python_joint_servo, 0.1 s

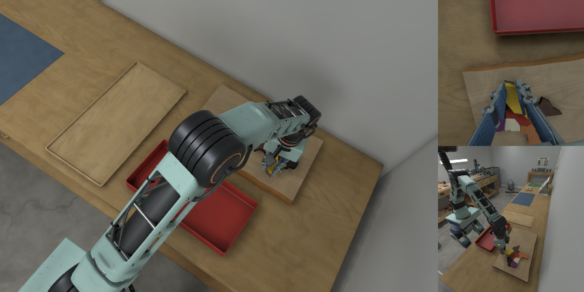R joints 12 42 -5 84 4 54 -28, 582 -148 80, 0 -1 -100, -18 98 -1, 21. Torso joints 380. Base. Camera 54 -160 1015, 46 16 -87, 53 -84 12
arm.servo_j([0.204, 0.739, -0.082, 1.459, 0.061, 0.945, -0.481])
arm.gripper.move(0.021)
torso.move(0.380)
base.move(0.000, 0.000, 0.000)

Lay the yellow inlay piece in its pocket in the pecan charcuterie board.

arm.servo_j([0.218, 0.748, -0.073, 1.457, 0.056, 0.937, -0.519])
arm.gripper.move(0.000)
